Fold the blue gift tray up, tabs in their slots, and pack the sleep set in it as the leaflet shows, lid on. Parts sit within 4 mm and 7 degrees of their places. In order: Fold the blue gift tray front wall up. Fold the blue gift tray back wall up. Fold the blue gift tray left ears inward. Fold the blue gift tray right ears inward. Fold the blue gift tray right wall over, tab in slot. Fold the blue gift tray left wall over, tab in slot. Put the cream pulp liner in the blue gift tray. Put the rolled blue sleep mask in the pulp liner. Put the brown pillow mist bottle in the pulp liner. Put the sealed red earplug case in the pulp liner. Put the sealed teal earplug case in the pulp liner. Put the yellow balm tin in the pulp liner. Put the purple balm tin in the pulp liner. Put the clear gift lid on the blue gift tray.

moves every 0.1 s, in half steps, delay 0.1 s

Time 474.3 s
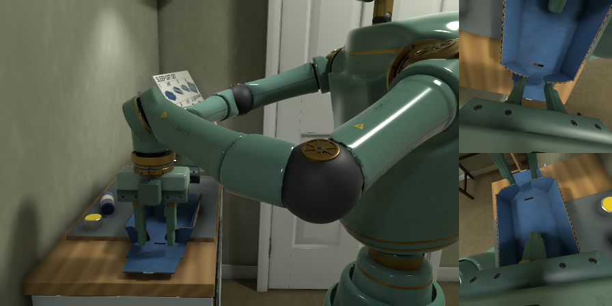C515 R477581426496577436400498504000e512531521 L479574390500600506600500506037e531531347

L502496485500482500500
L502496485500478500493
L501496484500476500500
L498498485500474500500
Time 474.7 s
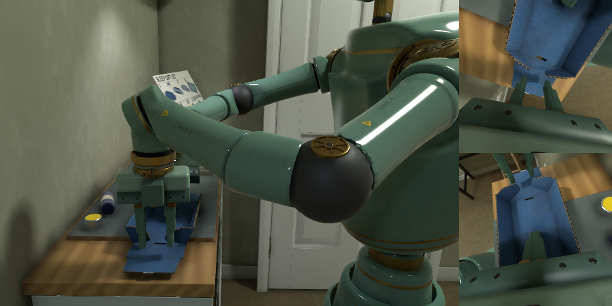C515 R477581426496577436400498504000e512531521 L479573387498600506598500521033e532530345

L500500486500472500500
L502500485500472500500
L502500485500474500500
L503500483500474500497
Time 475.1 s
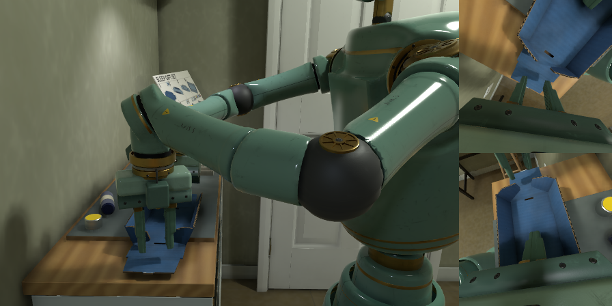C515 R477581426496577436400498504000e512531521 L480573385497600506591501541033e534528342

L502500482500472500500
L501502479501472498500
L501504479499472497500
L503502481498470499500
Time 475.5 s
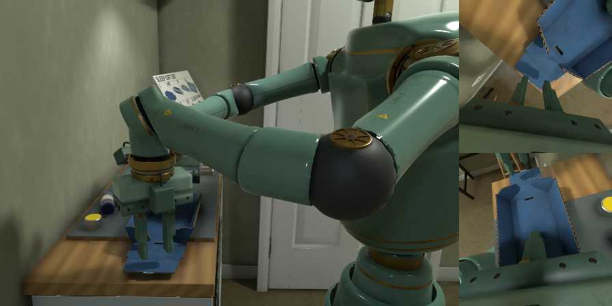C515 R477581426496577436400498504000e512531521 L481573381496600505580500559030e536527340

L500502481500468500500
L500502481500468500503
L501504479500468500500e510502492
L501504479500468500495
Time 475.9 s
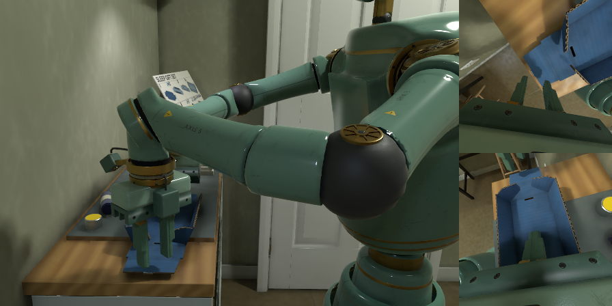C515 R477581426496577436400498504000e512531521 L481573378495600504564500577033e537525338

L500504481500468500500
L499504483500470500500
L500504486500472500500
L501504487500472500500
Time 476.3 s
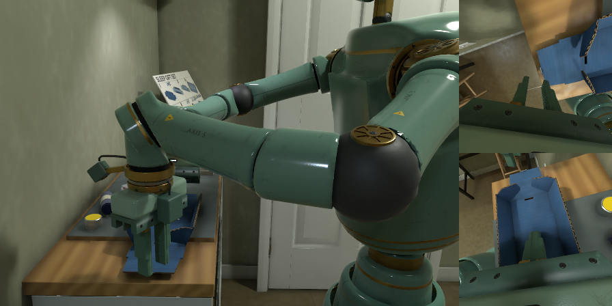C515 R477581426496577436400498504000e512531521 L481574375494600503543500590027e539525336

L502504489500472500500
L503504492500474500503
L500504496500478500500
L499504497500480500500
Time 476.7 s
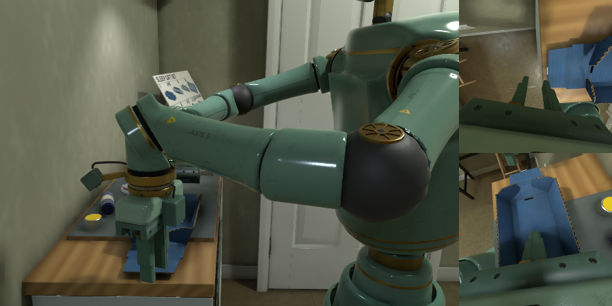C515 R477581426496577436400498504000e512531521 L482575373493600501524500597030e541525335

L500504496500480500496
L500504496501482498500
L501504498501484498500
L502506501500486500506
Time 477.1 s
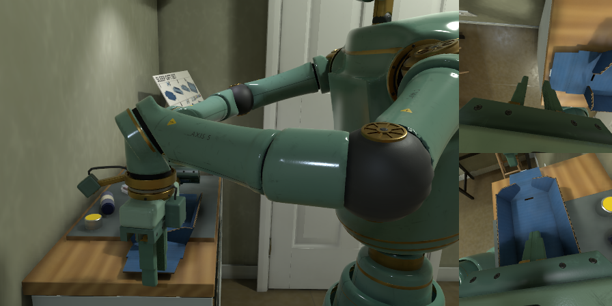C515 R477581426496577436400498504000e512531521 L481576373494600501509500600030e541524334

L502508501500488500500
L502510501500490500500
L501510503500490500500
L500508504500492500500
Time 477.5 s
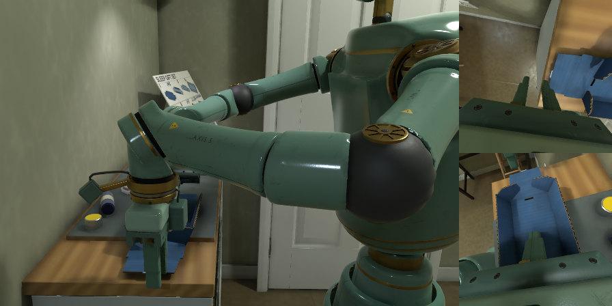C515 R477581426496577436400498504000e512531521 L482577374493600500500500600026e542525334

L499506502
hold
hold
hold
L499494502500502500505
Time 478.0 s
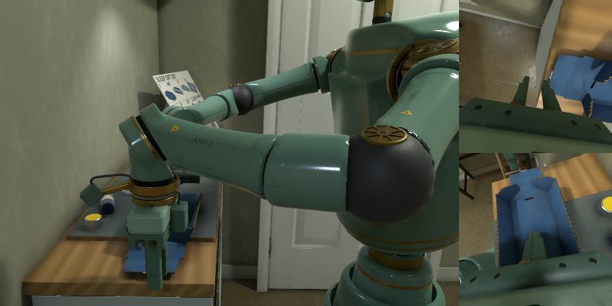C515 R477581426496577436400498504000e512531521 L482578374493600500497500600026e542525334

L500490504500506500500
L498488506500508500500
L498486506500508500504
L498484506500510500500
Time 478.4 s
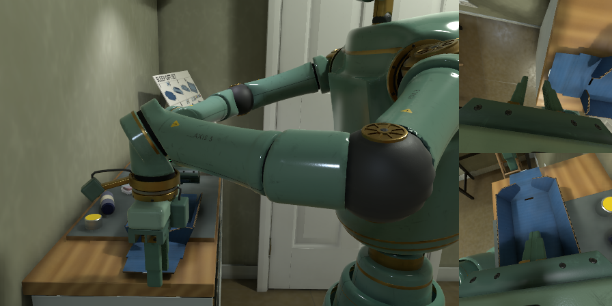C515 R477581426496577436400498504000e512531521 L482576375493600500501500600031e541524334

L498484506500510500504
L499486509501512498500
L500488512501514498505
L500488512500514500500
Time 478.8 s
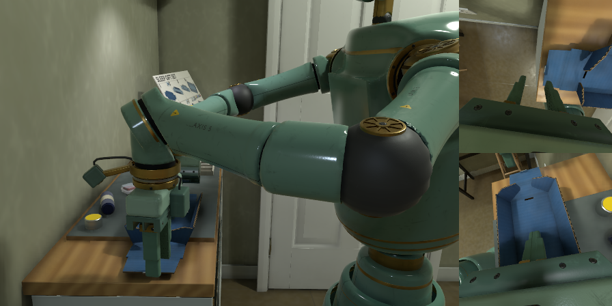C515 R477581426496577436400498504000e512531521 L482573376493600501509500600039e541523334

L500488512500516500506
L501490513502518501500
L500490514502520501507
L500490514503522502500
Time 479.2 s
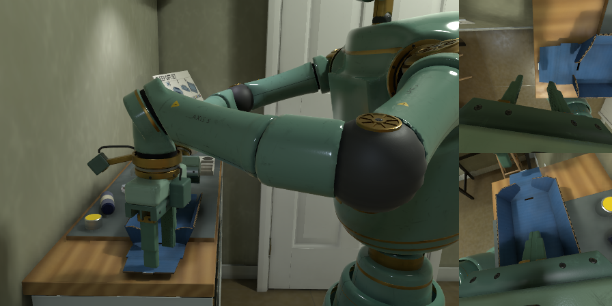C515 R477581426496577436400498504000e512531521 L483570379493600502522500598050e540522335

L499488516505526503507
L498488518505526503500
L498488518505526503508
L498490518507528504500
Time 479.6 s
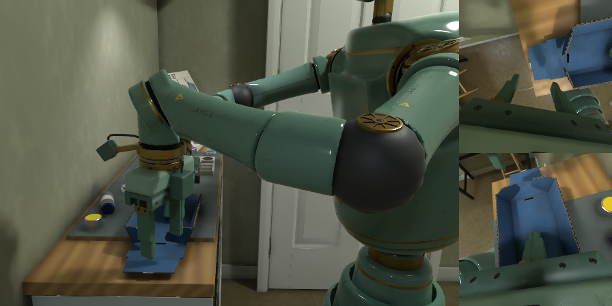C515 R477581426496577436400498504000e512531521 L484567382491599506540497592064e540522335

L498490518507530504507
L498490518506530506500
L498492518507530507506
L498494518507530507500
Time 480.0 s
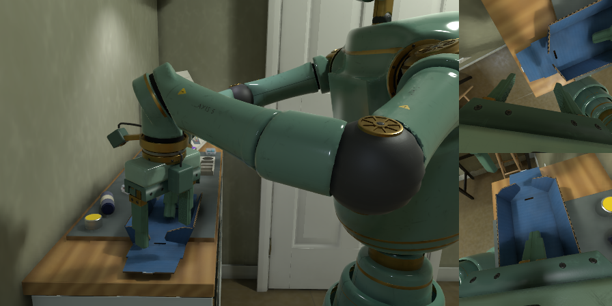C515 R477581426496577436400498504000e512531521 L484565385490599513559495580079e540523335

L497496519506528506505
L496498521506528506500
L496500521505528508504
L498500522505526510500
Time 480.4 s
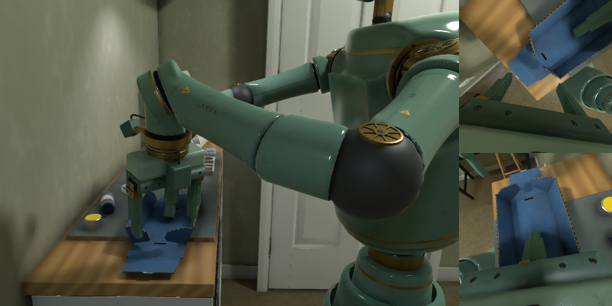C515 R477581426496577436400498504000e512531521 L484564388489597520576495565090e540525336

L498502522505526510504
L499502523504528512500e502522504
L499502523503530514504
L499502523503530514500
